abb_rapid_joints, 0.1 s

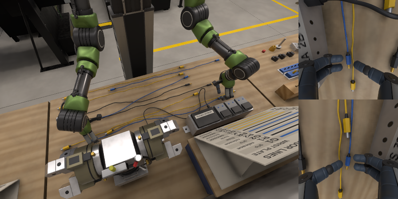R joints 22 8 74 -17 -104 -36, 454 -390 25, 21 4 -98, 95 22 21, 22, tips 0 -20 129, 12 19 131, -12 19 131. L joints 15 7 75 -11 -108 -23, 465 331 26, 20 -2 -98, -97 12 -20, 22, tips 0 20 129, 12 -19 131, -12 -19 131. Torso joints 818. Base. Camera 756 -206 691, -52 18 -84, 35 94 -1
T_ROB_R: MoveAbsJ [22.4,8.4,73.5,-16.6,-104.3,-36.5], vmax, fine, tool0;
T_ROB_R: g_MoveTo 22.0;
T_ROB_R: Set_thumb [0.0,-20.2,129.3];
T_ROB_R: Set_index [11.5,19.0,130.7];
T_ROB_R: Set_middle [-11.5,18.9,130.9];
T_ROB_L: MoveAbsJ [14.6,7.4,74.9,-10.9,-108.3,-22.7], vmax, fine, tool0;
T_ROB_L: g_MoveTo 21.8;
T_ROB_L: Set_thumb [0.0,19.9,129.0];
T_ROB_L: Set_index [11.5,-19.1,130.6];
T_ROB_L: Set_middle [-11.5,-19.0,130.6];
Set_torso [817.9];
Set_base [0.0,0.0,0.0];

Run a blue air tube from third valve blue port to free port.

T_ROB_R: MoveAbsJ [22.7,8.6,73.2,-15.9,-104.5,-35.4], vmax, fine, tool0;
T_ROB_R: g_MoveTo 22.4;
T_ROB_R: Set_thumb [0.0,-20.2,129.9];
T_ROB_R: Set_index [11.5,19.6,131.0];
T_ROB_R: Set_middle [-11.5,18.8,131.0];
T_ROB_L: MoveAbsJ [15.0,7.0,75.0,-7.8,-108.0,-17.3], vmax, fine, tool0;
T_ROB_L: g_MoveTo 22.3;
T_ROB_L: Set_thumb [0.0,20.1,129.1];
T_ROB_L: Set_index [11.5,-19.3,130.7];
T_ROB_L: Set_middle [-11.5,-19.8,130.7];
Set_base [0.2,0.0,0.0];
